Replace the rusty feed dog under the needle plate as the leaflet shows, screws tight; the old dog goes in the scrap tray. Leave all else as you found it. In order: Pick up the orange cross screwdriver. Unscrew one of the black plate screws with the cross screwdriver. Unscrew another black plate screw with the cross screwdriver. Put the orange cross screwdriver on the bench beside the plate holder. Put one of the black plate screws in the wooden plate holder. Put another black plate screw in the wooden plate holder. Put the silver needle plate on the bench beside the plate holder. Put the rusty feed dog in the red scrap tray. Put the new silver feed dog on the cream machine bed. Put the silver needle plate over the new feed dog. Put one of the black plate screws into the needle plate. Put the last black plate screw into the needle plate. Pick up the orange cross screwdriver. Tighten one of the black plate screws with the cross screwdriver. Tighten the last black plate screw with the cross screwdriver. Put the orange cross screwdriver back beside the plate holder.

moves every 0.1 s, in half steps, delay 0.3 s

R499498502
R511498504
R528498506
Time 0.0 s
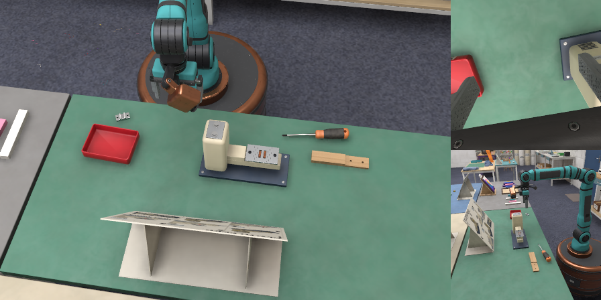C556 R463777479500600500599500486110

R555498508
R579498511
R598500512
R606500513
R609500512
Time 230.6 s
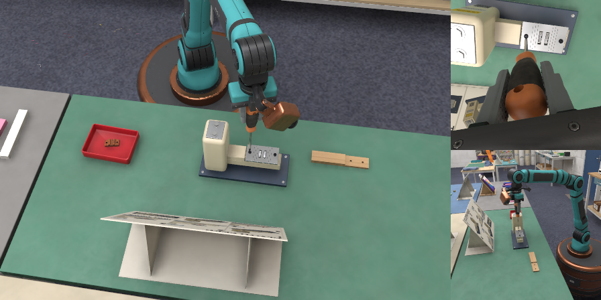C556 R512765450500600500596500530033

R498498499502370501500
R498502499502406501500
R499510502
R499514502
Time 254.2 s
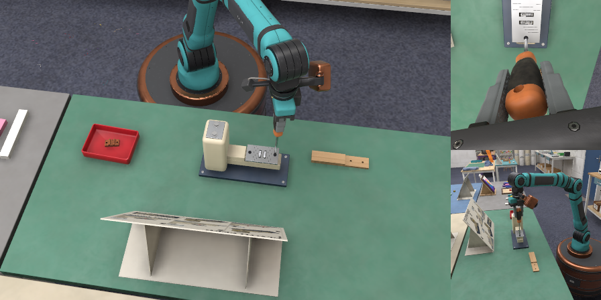C556 R530767447500600500510500600033

R497500501501640498500
R497500501501640498500
R500500504498640499500
R502500505497638501500
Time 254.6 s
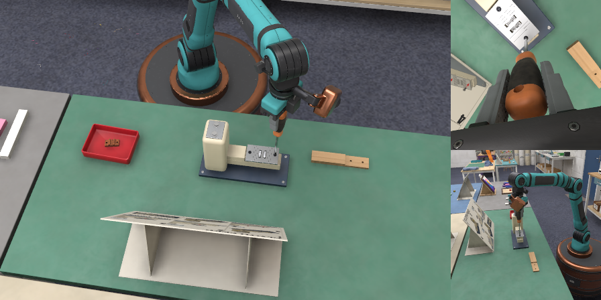C556 R530767447500600500577500564033

R503500503499638502500
R502500501500638500500
R500500500500638500500
R499500502498638499500
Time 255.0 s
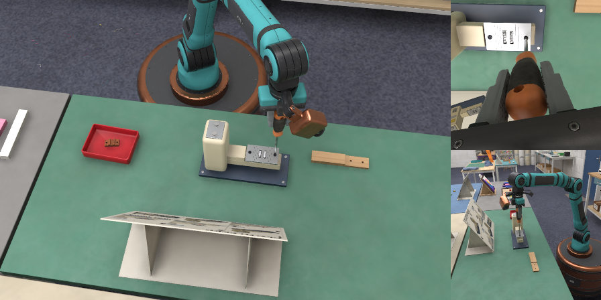C556 R530767448500600500599500490033

R499500504498638499500
R499500502498638499500
R500498500500632500500
R501494498502596501500
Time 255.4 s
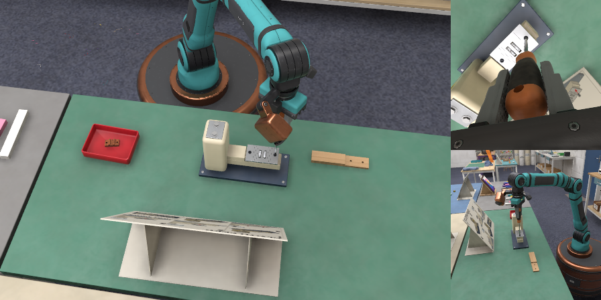C556 R531767447500600499563500423033

R500488500
R499484502
R499480504
hold
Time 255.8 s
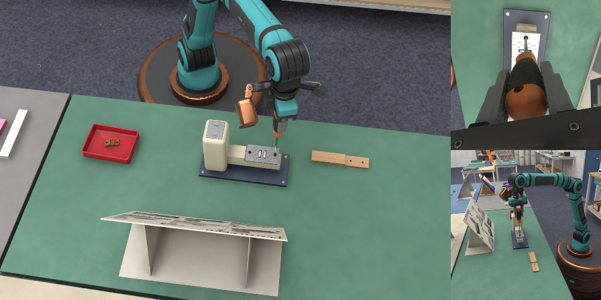C556 R531767447499600500511500401033

R497490501
hold
hold
hold
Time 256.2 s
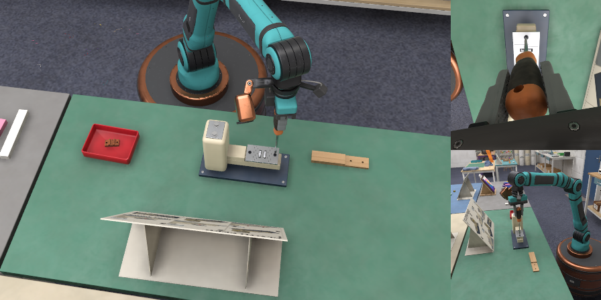C556 R531765447499600500507500400033

R497496507498456499500
R498496506500412500500
R498496506500378500500
R499496504500368500500
R496496500501366498500
